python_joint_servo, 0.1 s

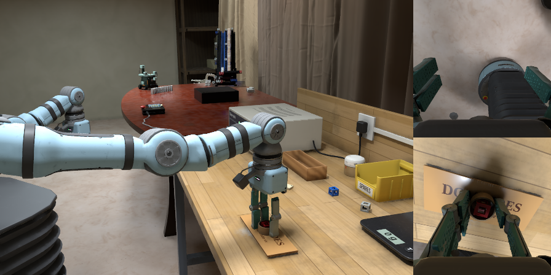R joints 70 35 26 12 -98 -1, 482 -510 788, 2 -1 -100, -50 -87 0, 38. L joints 66 0 45 0 -112 0, 551 212 803, 0 0 -100, 0 -100 0, 120. Torso joints 193. Camera -227 -792 1211, 82 51 -27, 52 -85 -3
right.servo_j([1.220, 0.607, 0.459, 0.204, -1.717, -0.023])
right.gripper.move(0.038)
left.servo_j([1.160, -0.001, 0.793, 0.000, -1.953, 0.002])
left.gripper.move(0.120)
torso.move(0.193)

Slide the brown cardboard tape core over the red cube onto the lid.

right.servo_j([1.212, 0.607, 0.475, 0.205, -1.726, -0.020])
right.gripper.move(0.035)
left.servo_j([1.164, 0.000, 0.793, 0.000, -1.957, 0.001])
